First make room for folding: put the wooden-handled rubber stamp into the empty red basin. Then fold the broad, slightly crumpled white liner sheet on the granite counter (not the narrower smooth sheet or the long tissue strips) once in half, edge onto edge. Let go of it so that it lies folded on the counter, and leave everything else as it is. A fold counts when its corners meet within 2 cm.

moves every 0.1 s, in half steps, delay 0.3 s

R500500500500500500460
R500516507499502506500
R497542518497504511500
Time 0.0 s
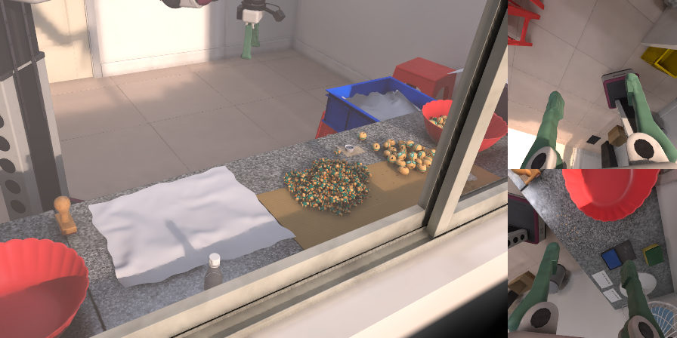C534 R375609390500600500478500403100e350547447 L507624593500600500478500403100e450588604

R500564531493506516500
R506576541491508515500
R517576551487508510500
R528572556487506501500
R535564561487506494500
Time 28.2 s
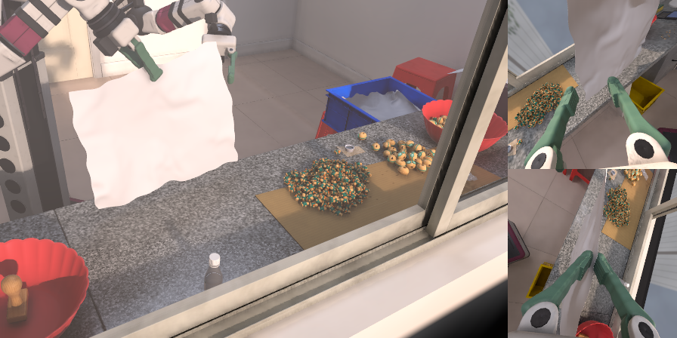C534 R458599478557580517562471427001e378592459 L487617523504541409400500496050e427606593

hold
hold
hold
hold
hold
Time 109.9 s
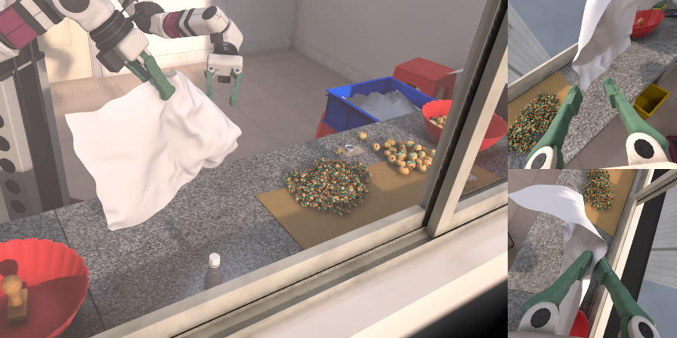C534 R469593445558580515562469428001e385579450 L491623504500541409400500500036e436601584

hold
hold
hold
hold
hold
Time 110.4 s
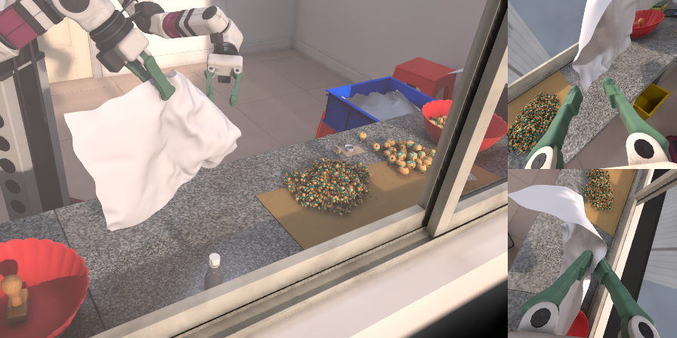C534 R469593445558580515562469428001e385579450 L491623504500541409400500500036e436601584

hold
hold
hold
hold
hold
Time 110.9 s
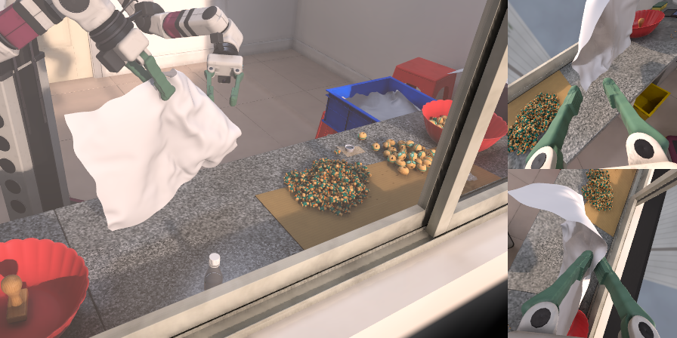C534 R469593445558580515562469428001e385579450 L491623504500541409400500500036e436601584

hold
hold
hold
hold
hold
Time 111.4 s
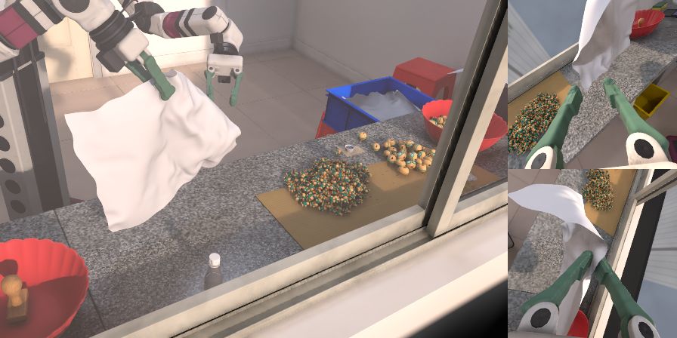C534 R469593445558580515562469428001e385579450 L491623504500541409400500500036e436601584

hold
hold
hold
hold
hold
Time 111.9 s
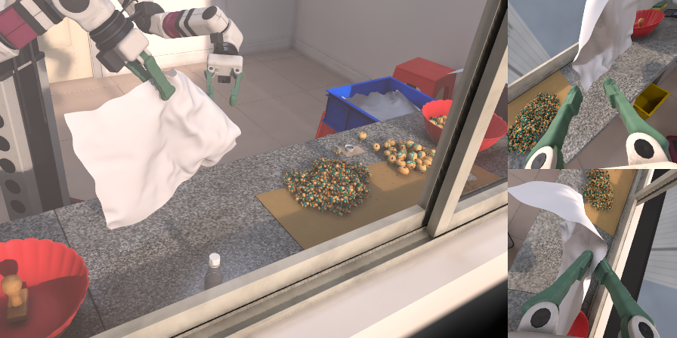C534 R469593445558580515562469428001e385579450 L491623504500541409400500500036e436601584

hold
hold
hold
hold
hold
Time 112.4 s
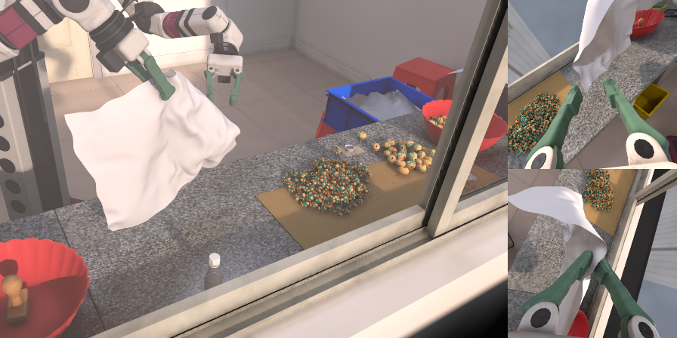C534 R469593445558580515562469428001e385579450 L491623504500541409400500500036e436601584

hold
hold
hold
hold
hold
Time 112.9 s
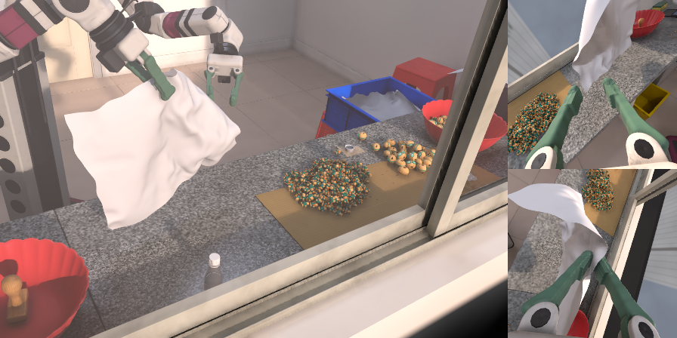C534 R469593445558580515562469428001e385579450 L491623504500541409400500500036e436601584

hold
hold
hold
hold
hold
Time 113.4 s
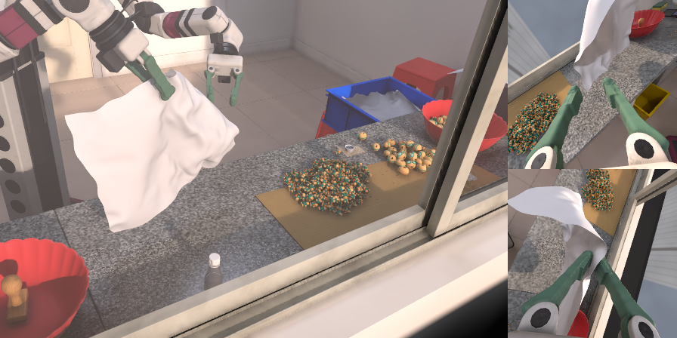C534 R469593445558580515562469428001e385579450 L491623504500541409400500500036e436601584

hold
hold
hold
hold
hold
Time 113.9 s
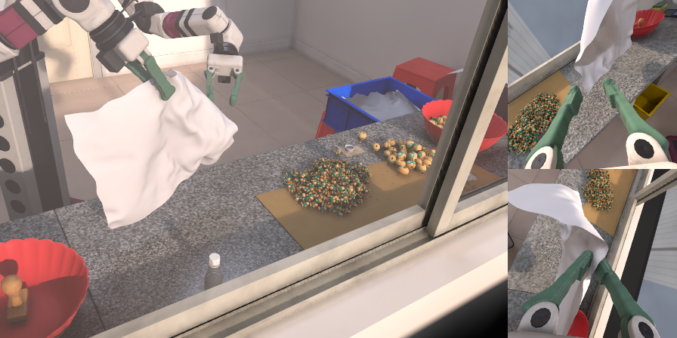C534 R469593445558580515562469428001e385579450 L491623504500541409400500500036e436601584

hold
hold
hold
hold
hold
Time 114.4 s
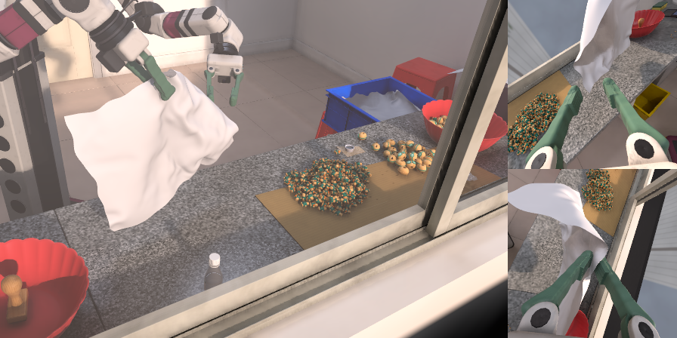C534 R469593445558580515562469428001e385579450 L491623504500541409400500500036e436601584

hold
hold
hold
hold
hold
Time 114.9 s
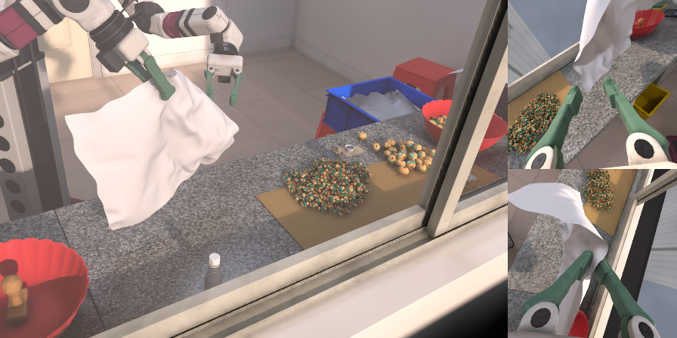C534 R469593445558580515562469428001e385579450 L491623504500541409400500500036e436601584

hold
hold
hold
hold
hold
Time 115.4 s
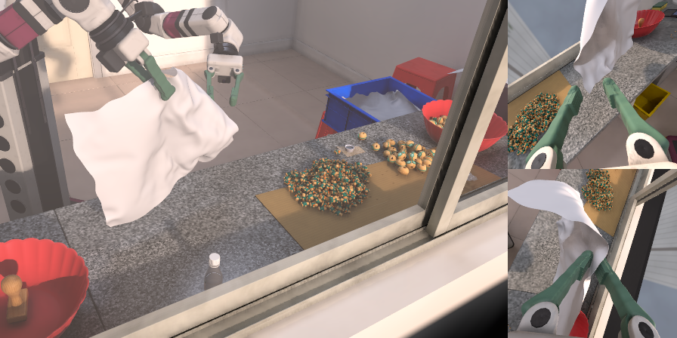C534 R469593445558580515562469428001e385579450 L491623504500541409400500500036e436601584

hold
hold
hold
hold
hold
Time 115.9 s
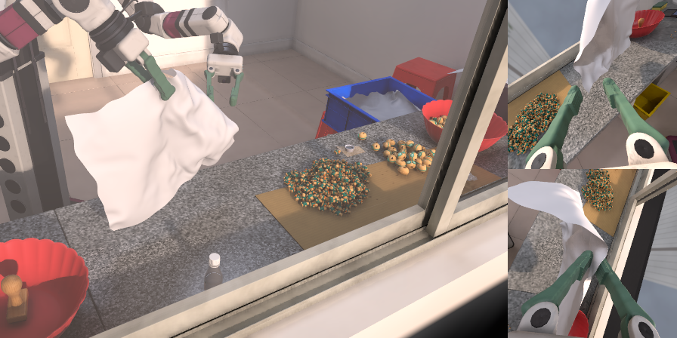C534 R469593445558580515562469428001e385579450 L491623504500541409400500500036e436601584

hold
hold
hold
hold
hold
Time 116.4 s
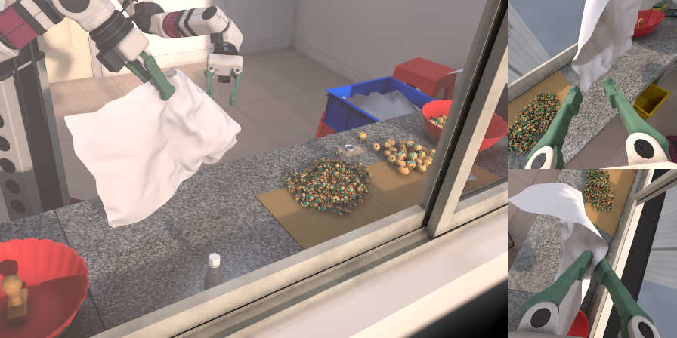C534 R469593445558580515562469428001e385579450 L491623504500541409400500500036e436601584

hold
hold
hold
hold
hold
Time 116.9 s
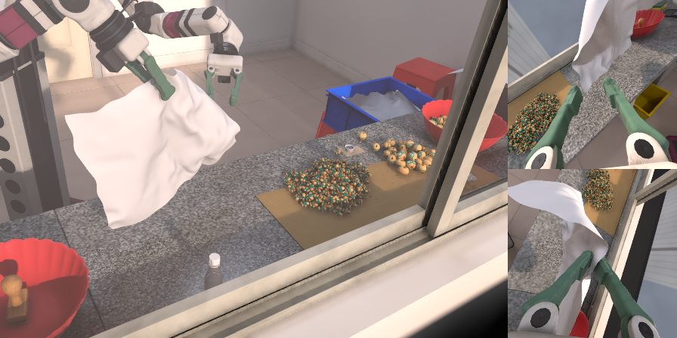C534 R469593445558580515562469428001e385579450 L491623504500541409400500500036e436601584

hold
hold
hold
hold
hold
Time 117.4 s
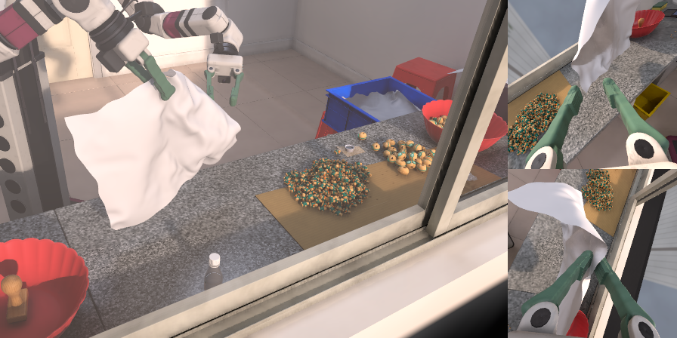C534 R469593445558580515562469428001e385579450 L491623504500541409400500500036e436601584

hold
hold
hold
hold
hold
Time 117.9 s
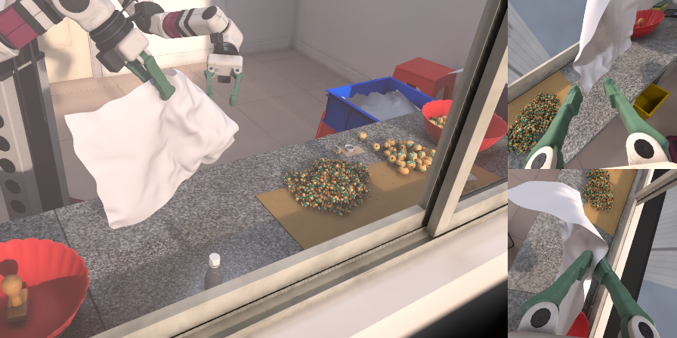C534 R469593445558580515562469428001e385579450 L491623504500541409400500500036e436601584

hold
hold
hold
hold
hold
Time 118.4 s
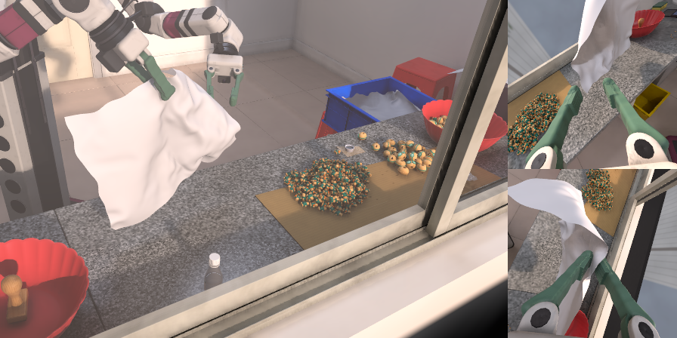C534 R469593445558580515562469428002e385579450 L491623504500541409400500500036e436601584

hold
hold
hold
hold
hold
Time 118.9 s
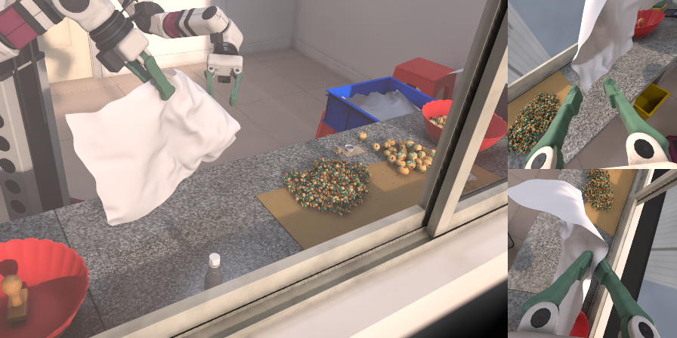C534 R469593445558580515562469428002e385579450 L491623504500541409400500500036e436601584

hold
hold
hold
hold
hold
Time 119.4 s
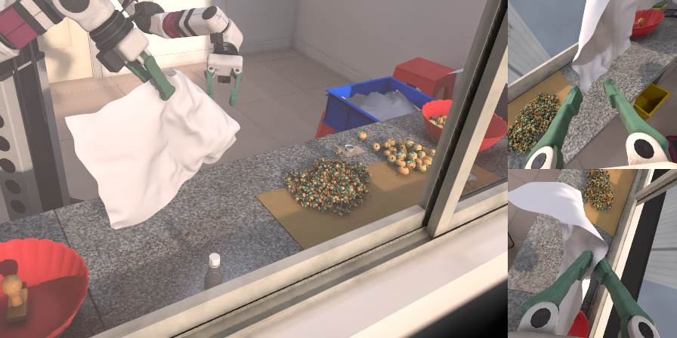C534 R469593445558580515562469428002e385579450 L491623504500541409400500500036e436601584

hold
hold
hold
hold
hold
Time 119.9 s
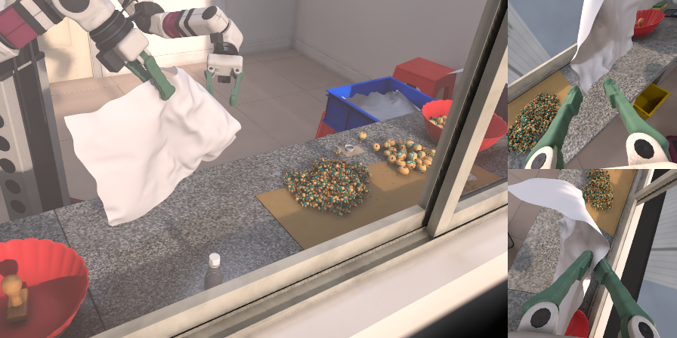C534 R469593445558580515562469428002e385579450 L491623505500541409400500500036e436601584

hold
hold
hold
hold
hold
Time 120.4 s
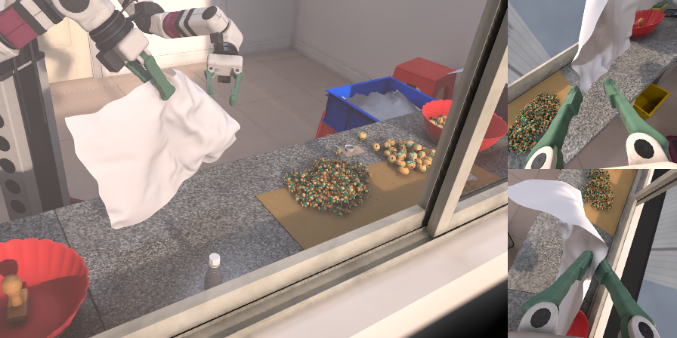C534 R469593445558580515562469428002e385579450 L491623505500541409400500500036e436601584

hold
hold
hold
hold
hold
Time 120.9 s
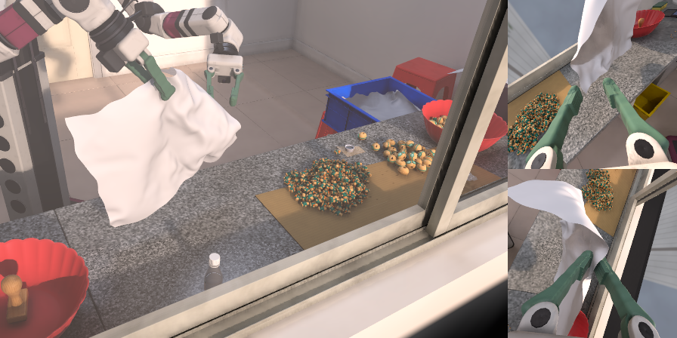C534 R469593445558580515562469428002e385579450 L491623504500541409400500500036e436601584

hold
R491506515500502507500 L499498522
R482514532502504515500 L500498542
R479518541503506520500 L500500554
R478520540501506521500 L499500555
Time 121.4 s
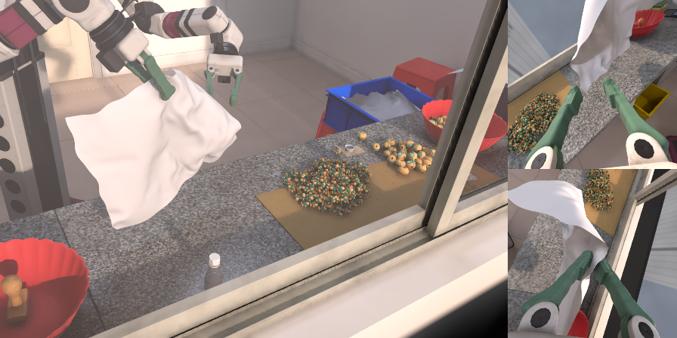C534 R469593446556581515562470428002e385580450 L491623506500541409400500500036e435603585

R482526532503506520500 L498502550
R488532522502506518500 L498500539
R495538510500502512500 L501500521
R502540499499500506500
R505540490498500504500 L500500500
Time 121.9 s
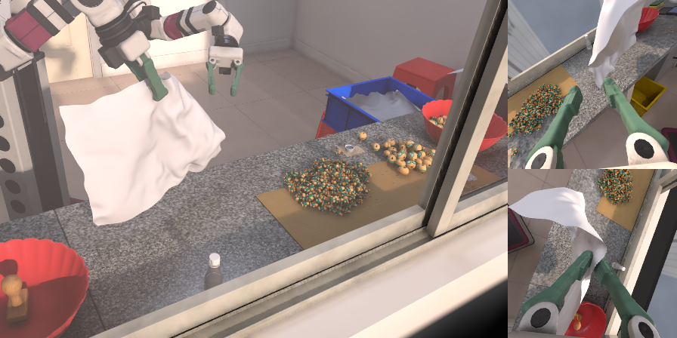C534 R464600455542590513562482424002e389585454 L491623520501541409400500499036e433609592

R508538486
R510536482498500501500
R513534480497500499500
R514530477496500498500
R515528474496500498500
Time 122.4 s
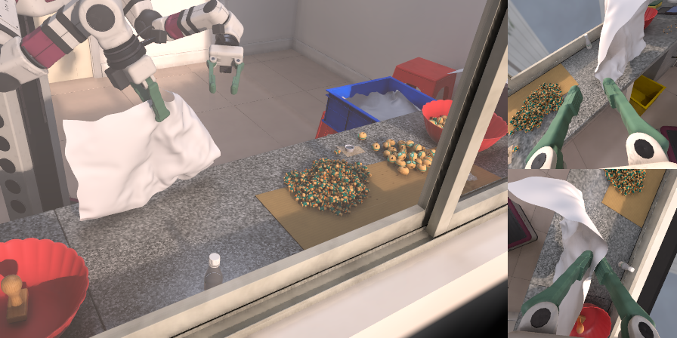C534 R465611452539591512563483424002e391592458 L491623521500541409400500500036e433610593

R516526473495500496500
R518526472
R518526472496502498500
R517526475495502496500
R516524476495500496500
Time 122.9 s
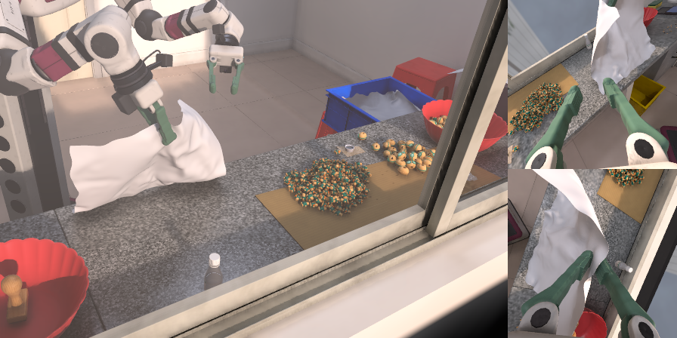C534 R469618446541591510563480425002e394594460 L491623521500541409400500500036e433610593

R514520477496500498500
R508510486
R502502496
hold
hold
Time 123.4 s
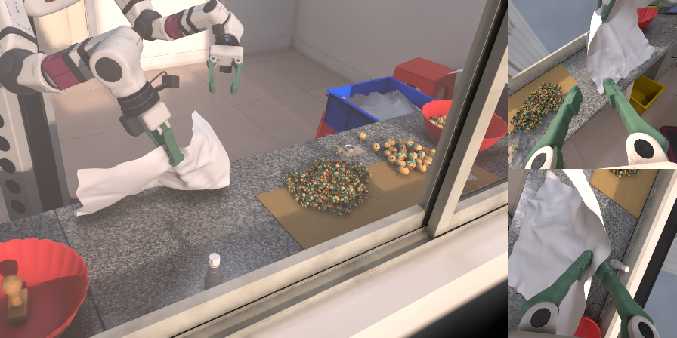C534 R474625439543590508562477425002e398595463 L491623521500541409400500500036e433610593

hold
hold
R502502499
R505518490498500497500
R511532479496498493500
R515542474495498491500
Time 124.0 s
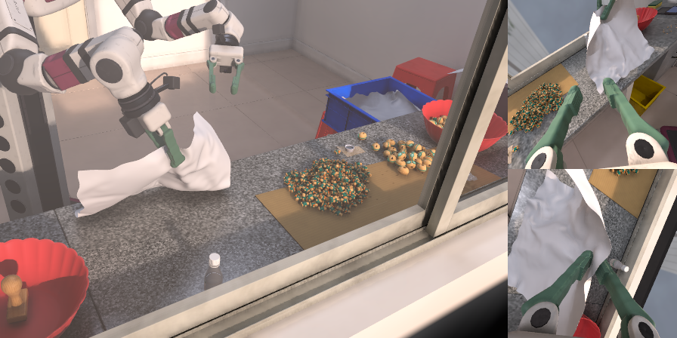C534 R474625439543590507562476425002e398595463 L491623521500541409400500500036e433610593

R516544473494500490500
R515544474493500488500
R513544475491500489500
R512544478492500491500
R511544479494500490500
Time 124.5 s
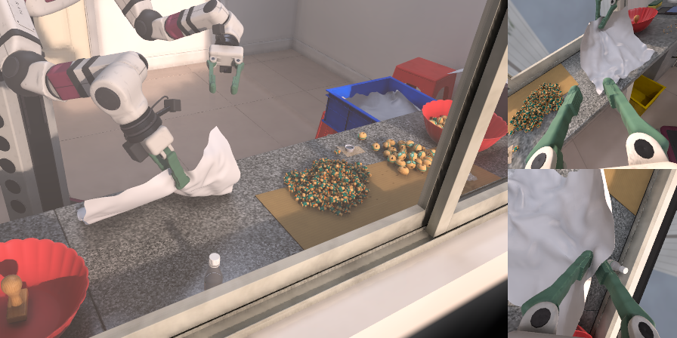C534 R477636433550587504561468428002e399597465 L491623521500541409400500500036e433610593

R510542482494500490500
R508544486494500490500
R504542488493500488500
R503542489493500488500
R503540489492500491500
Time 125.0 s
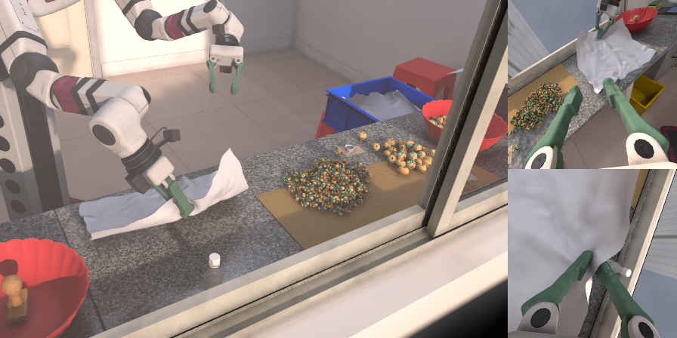C534 R480648427557582500559459430002e402598468 L491623521500541409400500500036e433610593

R504534491493500493540
R501520494497500495540 L500500500
R501506497499502498540
R499500498499502498540
R500498500500500500540
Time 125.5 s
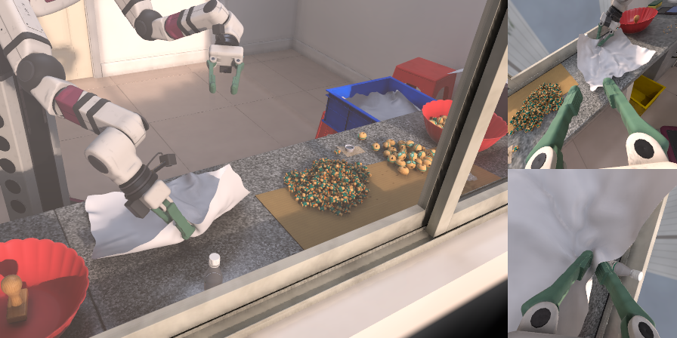C534 R481658425564577496555451433002e404599470 L491623521500541409400500500036e433610593

R500500500500500500540
R500500500500500500538
hold
R500498500
hold
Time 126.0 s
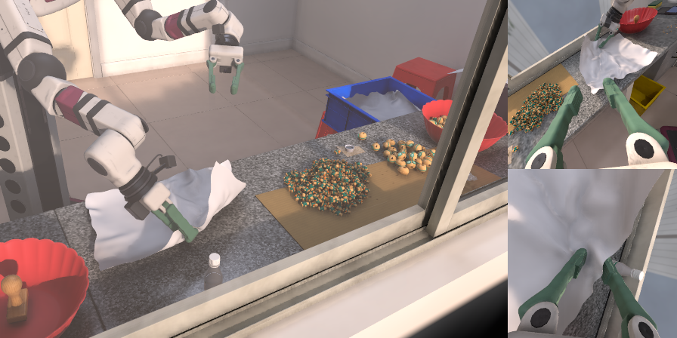C534 R481658425564577495555450433029e404599470 L491623521500541409400500500036e433610593

hold
hold
hold
hold
hold
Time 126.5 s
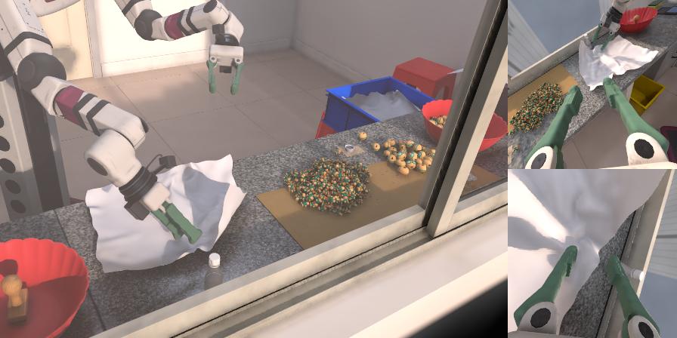C534 R481657425564577495555450432050e404599470 L491623521500541409400500500036e433610593

hold
hold
hold
hold
R498498501
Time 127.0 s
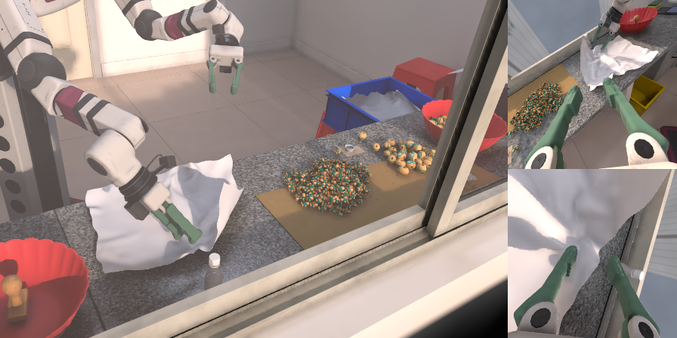C534 R481657425564577495555450432050e404599470 L491623521500541409400500500036e433610593

R491484496
R480468491
R475460490
R474456492
R474452495
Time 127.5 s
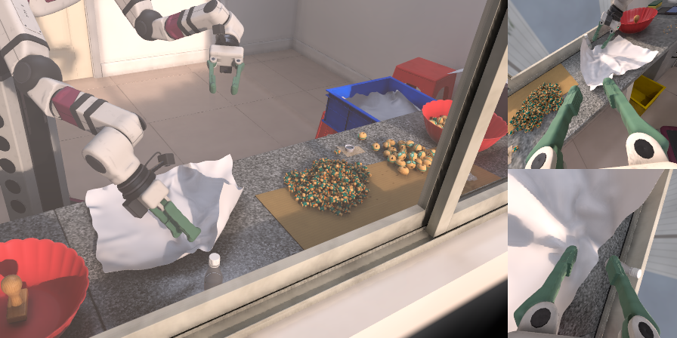C534 R479654424564577495555450433050e399601468 L491623521500541409400500500036e433610593

R472446501501498502500
R472436503502498503500
R468426506500500504500
R465424505500500504500
R466426507
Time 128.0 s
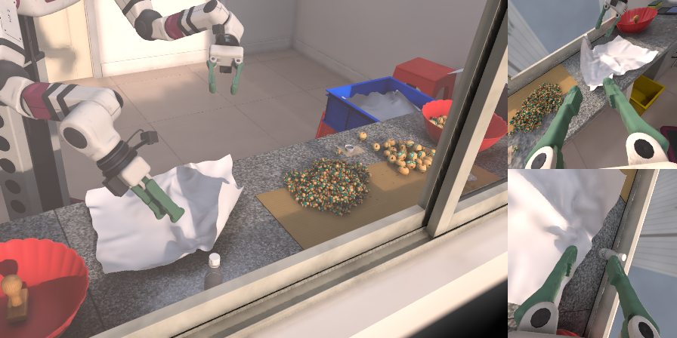C534 R471639423563578495555451433050e386600462 L491623520500541409400500500036e433610593

R473438505502498503500
R480454505
R490476504
R498492501
hold
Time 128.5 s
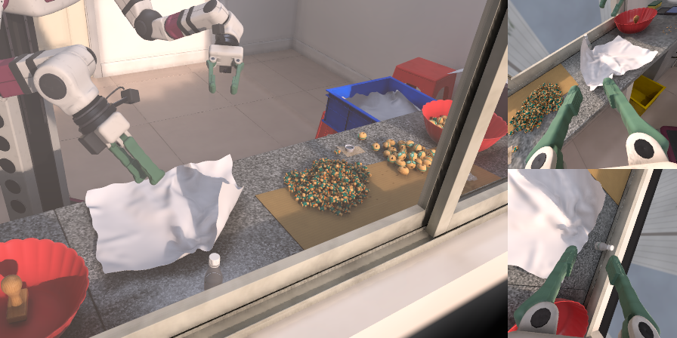C534 R463622424560580495557453433050e375592454 L491623521500541409400500500036e433610593

hold
hold
R500506500e502506499 L498506501e501506502
R500520500e502520499 L500520500e501520502
R500534500e500534500 L500534500e503534501
R500544500e501542502 L502544499e501540502
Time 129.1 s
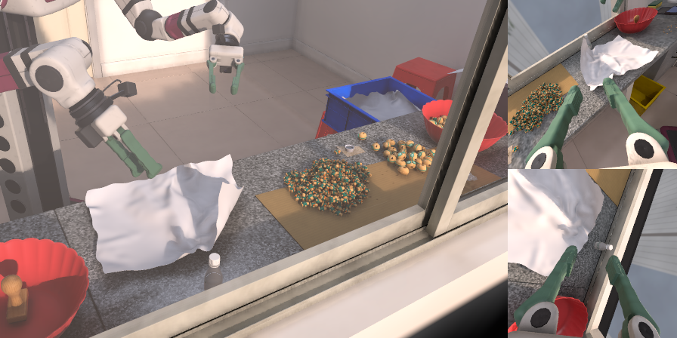C534 R463621424560580496557453433050e375591453 L491623521500541409400500500036e433610593

R500550500e502546503 L500552500e501540502
R500546500e502544503 L500546500e501540502
R500540500e500540500 L498538501500500500500e501540502
R500538500e500540500 L498536501e501540502
R498538501e500540500 L500538500e501540502
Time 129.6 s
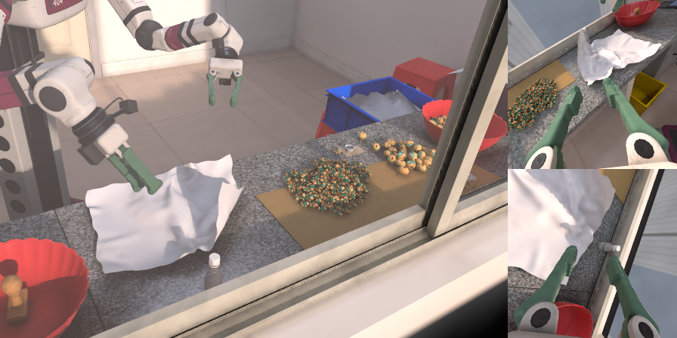C534 R463632424560580496557453433050e375603454 L491635520500541409400500500036e433620593

R500540500e500540500 L500542500e501540502
R500538500e502540499 L500540500e501540502
R500540500e502540499 L501540502e501540502
R500538500e500540500 L501538502e501540502
R498538501e500540500 L500538500e500540500
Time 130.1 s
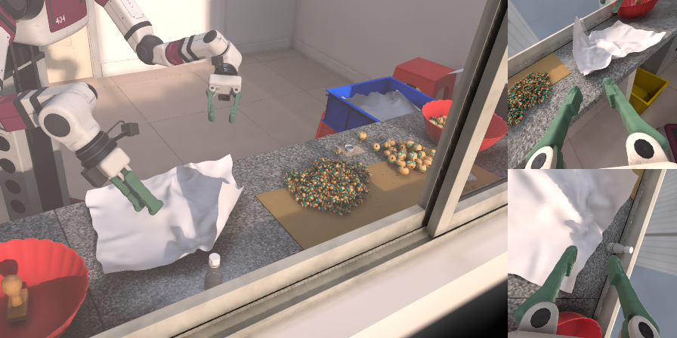C534 R463643424560580496557453433050e375614454 L491646520500541409400500500036e433632593

R498530501e501536497 L500530500e502540499
R500518500e501524497 L500516500e502528499
hold
hold
hold
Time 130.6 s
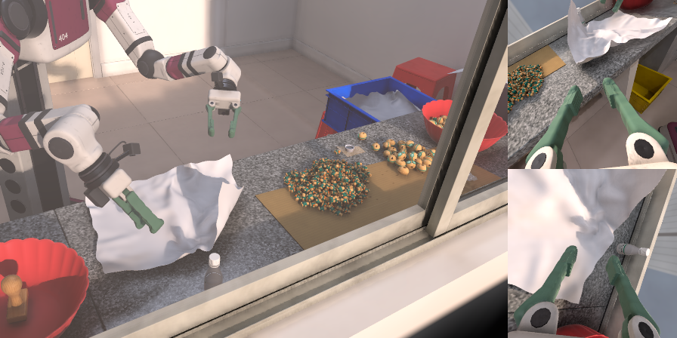C534 R463653424560580496557453433050e375624453 L491655521500541409400500500036e433642593

hold
hold
R507498526500502500460
R516494556502502499460
R519490573502502499460
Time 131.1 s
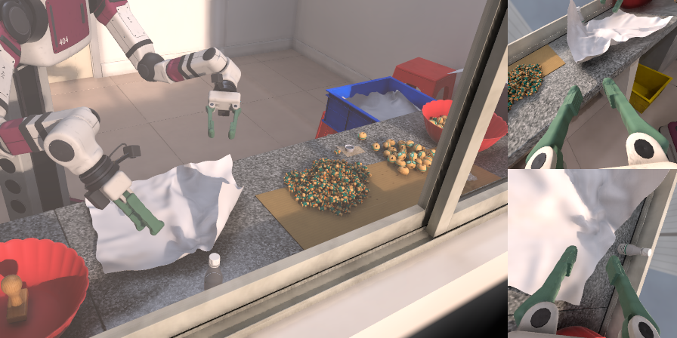C534 R463653424560580496557453433050e375624453 L491655521500541409400500500036e433642593

R522490581502504499500
R524492584
R524492584502502499461
R523498571502502499500
R519510554502502499500
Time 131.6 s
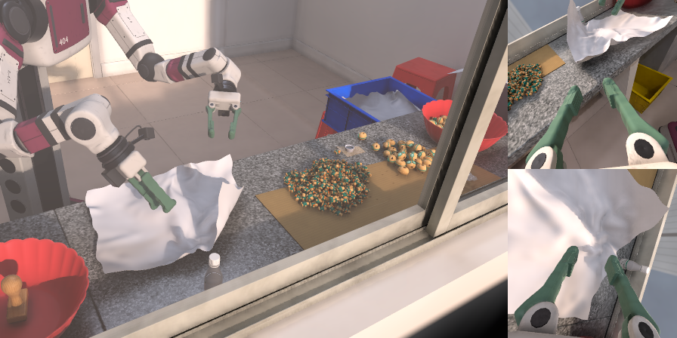C534 R468651444561579495555453431039e379633460 L491655521500541409400500500036e433642593

R516520537
R512526523
R510530513
R508532509
R507534507
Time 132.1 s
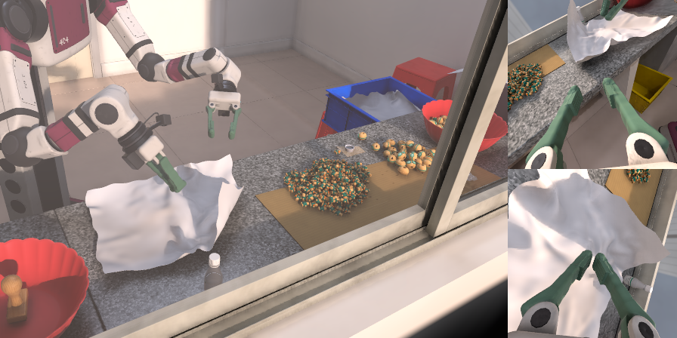C534 R473654457562579495553453429004e387643472 L491655521500541409400500500036e433642593

R509534506
R510532505
R508528505
R504516502
R501506502
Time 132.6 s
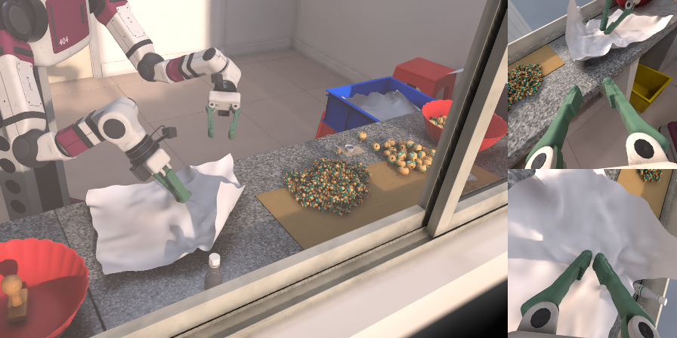C534 R476663459562579495553454429004e389647478 L491655521500541409400500500036e433642593

hold
hold
hold
hold
R500502500
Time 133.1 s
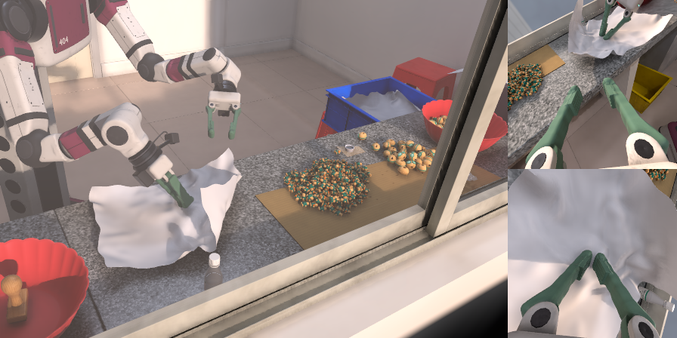C534 R476665459562579495553453429004e389648479 L491655521500541409400500500036e433642593

R500506500
R500508500
R498508501
R498508501
R500506500
